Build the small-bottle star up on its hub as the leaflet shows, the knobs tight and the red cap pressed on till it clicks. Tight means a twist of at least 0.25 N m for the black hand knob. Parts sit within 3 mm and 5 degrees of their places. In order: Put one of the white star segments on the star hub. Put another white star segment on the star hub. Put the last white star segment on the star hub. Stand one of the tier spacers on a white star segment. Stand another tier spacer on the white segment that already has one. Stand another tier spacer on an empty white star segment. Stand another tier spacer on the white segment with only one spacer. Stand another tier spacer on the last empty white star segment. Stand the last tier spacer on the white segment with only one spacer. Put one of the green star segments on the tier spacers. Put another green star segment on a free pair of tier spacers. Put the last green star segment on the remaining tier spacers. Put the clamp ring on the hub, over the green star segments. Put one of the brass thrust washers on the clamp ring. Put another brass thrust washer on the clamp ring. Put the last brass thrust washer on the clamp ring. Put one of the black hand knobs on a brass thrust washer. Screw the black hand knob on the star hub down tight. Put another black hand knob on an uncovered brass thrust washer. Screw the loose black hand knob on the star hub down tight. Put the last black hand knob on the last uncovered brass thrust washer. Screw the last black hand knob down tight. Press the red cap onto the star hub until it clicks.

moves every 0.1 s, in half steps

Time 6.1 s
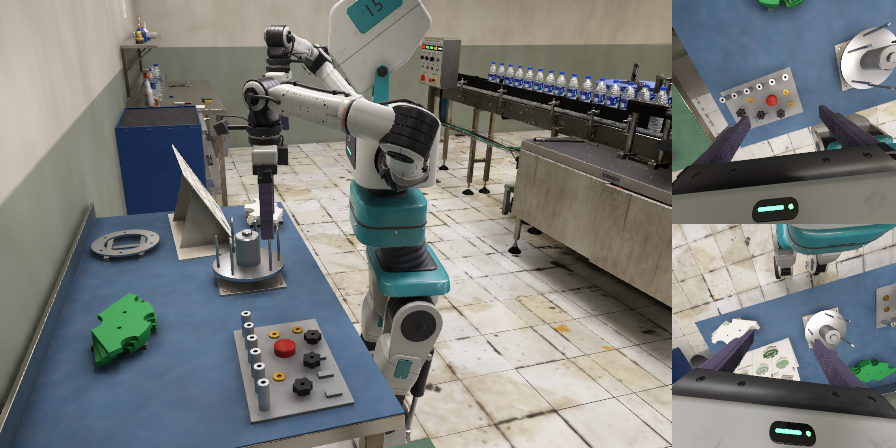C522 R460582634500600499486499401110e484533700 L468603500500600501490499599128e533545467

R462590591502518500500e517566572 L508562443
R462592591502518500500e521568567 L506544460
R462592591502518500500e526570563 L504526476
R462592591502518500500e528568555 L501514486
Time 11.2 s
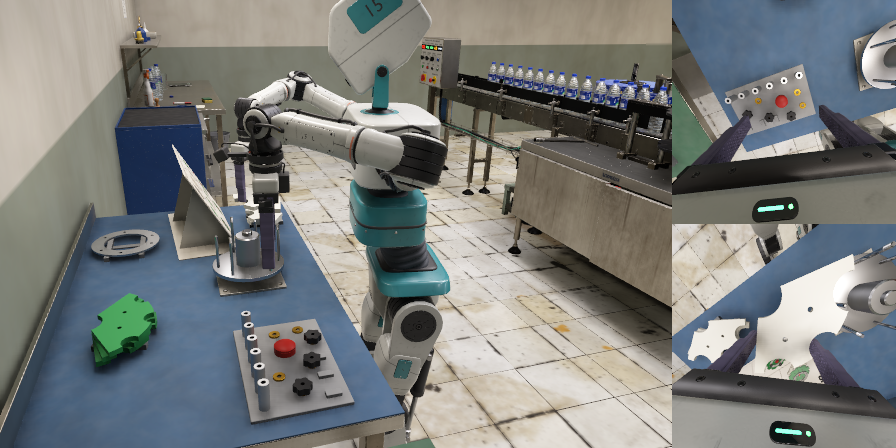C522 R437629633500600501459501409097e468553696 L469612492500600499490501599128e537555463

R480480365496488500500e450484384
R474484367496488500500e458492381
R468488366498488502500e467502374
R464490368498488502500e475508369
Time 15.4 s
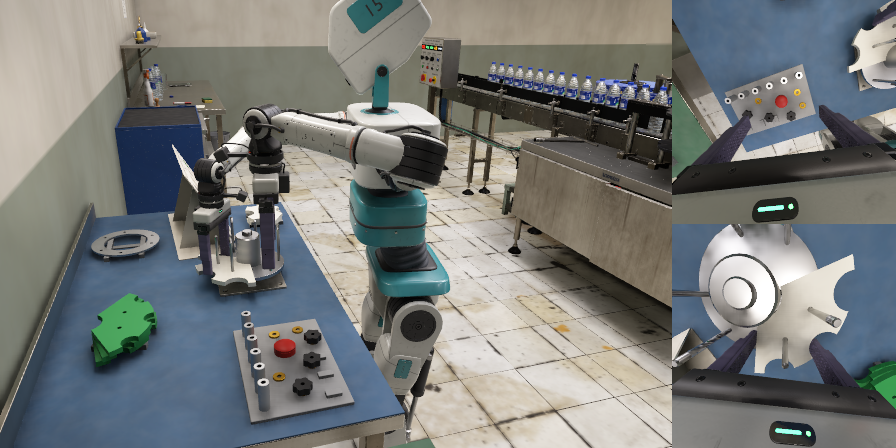C522 R421659572500600500476500403097e454575636 L469612492500600500490500599128e537555462

R500500500500500500511
hold
hold
hold
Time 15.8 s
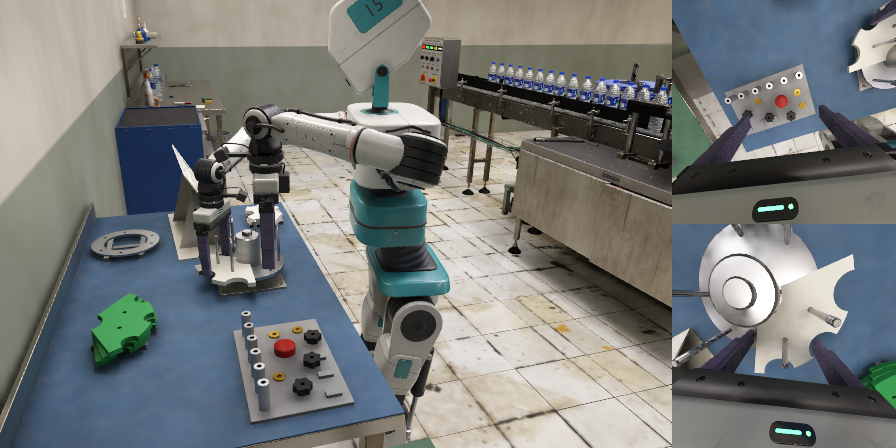C522 R421659572500600500476500403108e454575636 L469612492500600500490500599128e537555462

hold
R500490500
R500472500
R500442500
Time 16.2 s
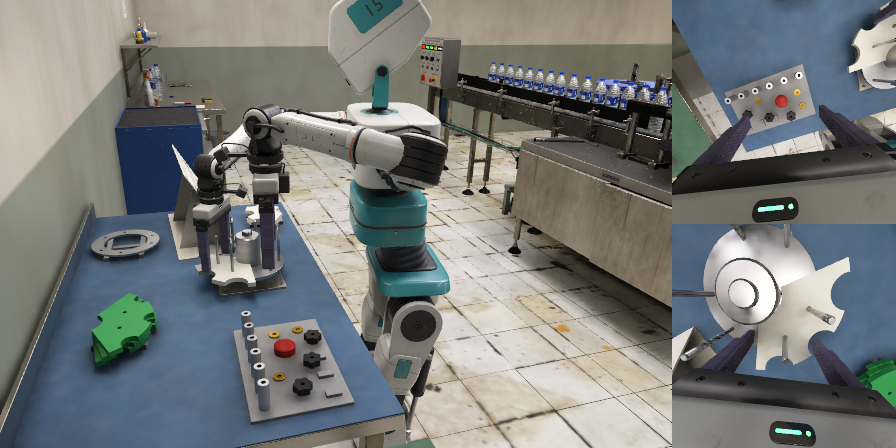C522 R421655572500600500476500403108e454573637 L469612492500600500490500599128e537555462

R500412502
R499390506e509434509
R501378514e511430513
R504386539500504500505
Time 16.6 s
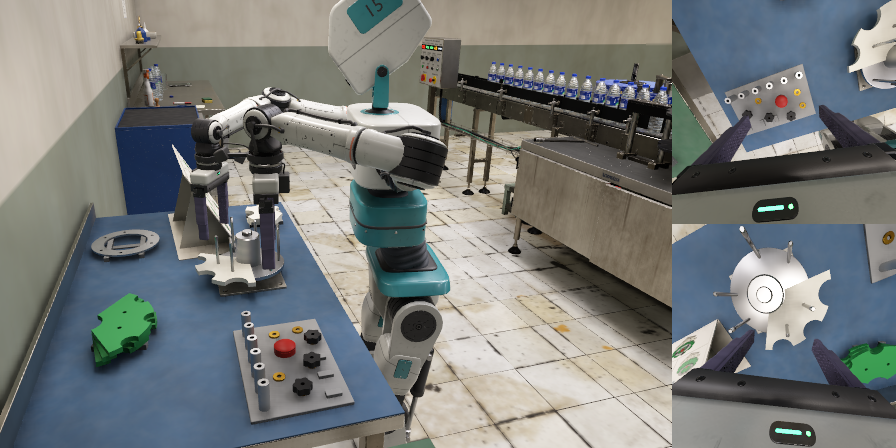C522 R421631574499600500476500403108e456560639 L469612492500600500490500599128e537555462

R508410577500510498500
R511442610500516498500
R511470626500516498500
R512494632500516498500
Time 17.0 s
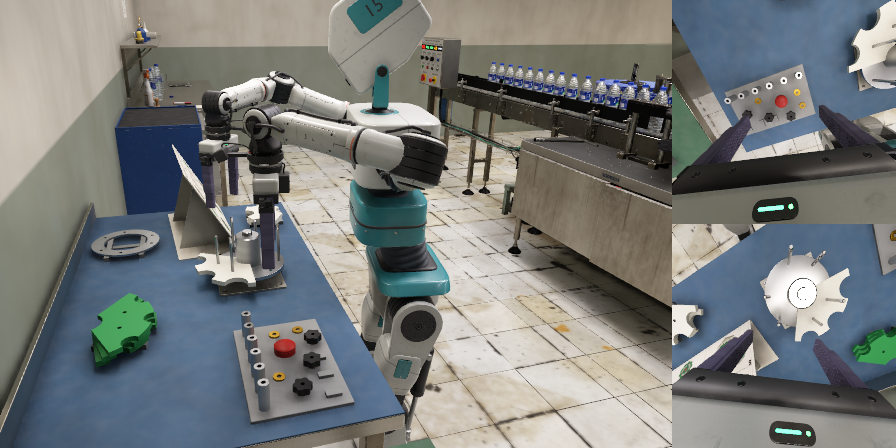C522 R423619598499600499466499406113e457551662 L469612492500600500490500599128e537555462

R512510634502516498497e523496623
R512520634502516498500e532502618
R512528632502514498500e537514612
R513534630502514498507e543522607
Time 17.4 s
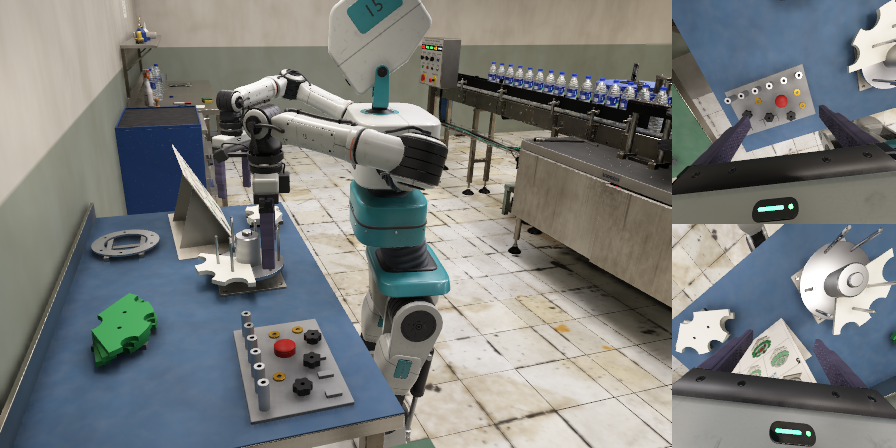C522 R426623623499600499457499410113e464552688 L469612492500600500490500599128e537555462

R513538630502512498500e550526602
R513540628502512498500e555530594
R513544626502512498500e559534587
R513546626502514498500e564536579
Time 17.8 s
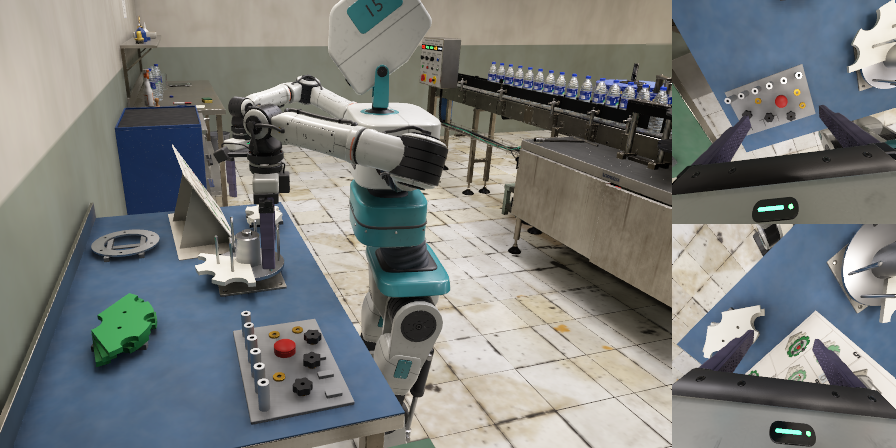C522 R429633654500600500447500415110e476558709 L469612492500600500490500599128e537555462

R511548624502514500500e567540571
R511550622502514500500e566542561
R511554622500514498500e567540553
R512558618500514500500
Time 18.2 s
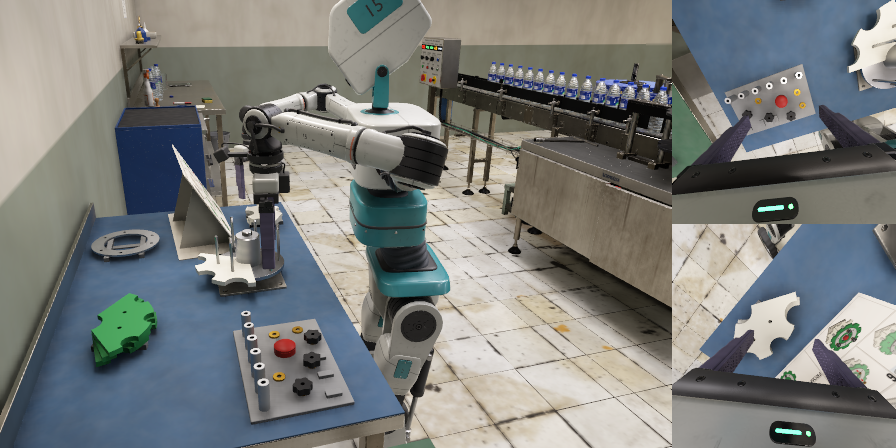C522 R432644681500600499439499421110e491567723 L469612492500600500490500599128e537555462

R511558612502514500500
R508554593502512500500
R505548567502508500500
R504538539
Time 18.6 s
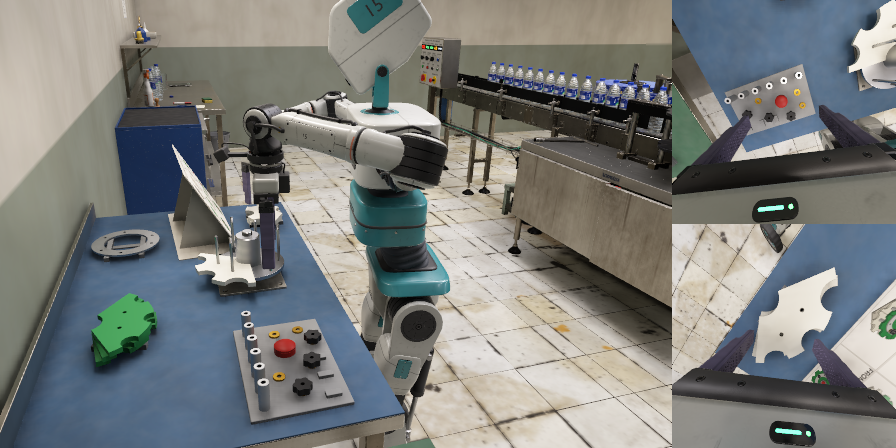C522 R434656698500600499433500426110e501574729 L469612492500600500490500599128e537555462

R500524516
R500514504
hold
hold
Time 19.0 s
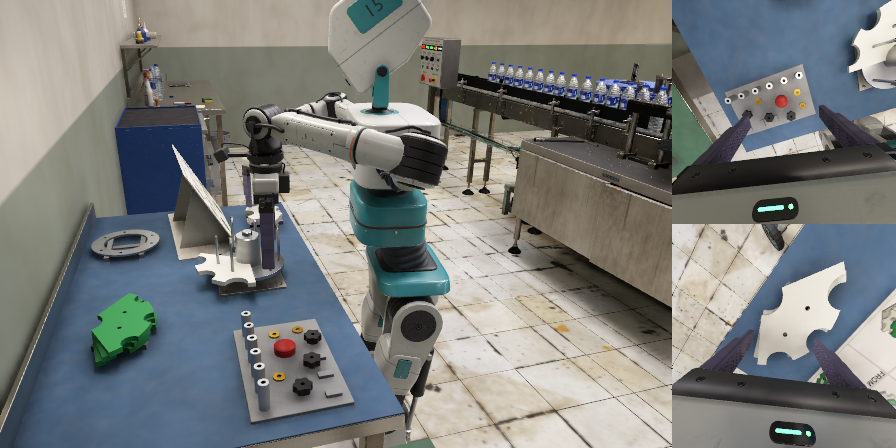C522 R434658700500600500433500426110e502575729 L469612492500600500490500599128e537555462

hold
hold
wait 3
R500514500
R500528500
